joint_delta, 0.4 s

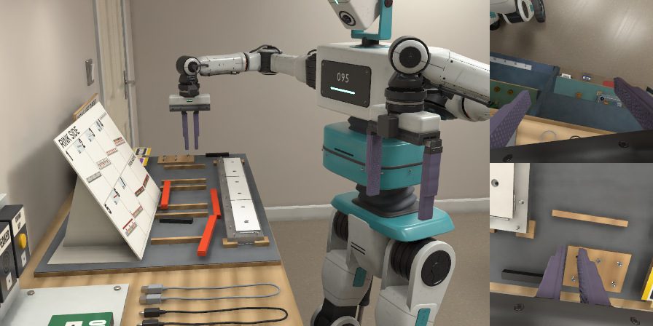R joints 86 93 -86 100 -89 91 -62, 352 -535 75, 0 1 -100, 93 -36 0, 19. L joints 122 90 -99 124 -77 109 -144, 309 400 180, 0 0 -100, 0 100 0, 128. Torso joints 404. Base. Camera 972 1128 531, -42 -86 -28, -90 44 -1

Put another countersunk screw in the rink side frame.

R492515503395496496380500 L503497503497504505501500 T496 B500500500
